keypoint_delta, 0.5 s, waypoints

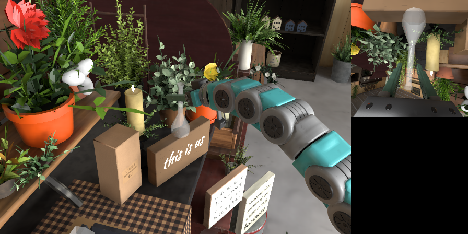R 4 442 801, -58 39 71, -78 0 -63, 40. Camera 1463, 0 54 84, 100 0 0

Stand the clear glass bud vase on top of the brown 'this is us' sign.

R524484470530499525469499475
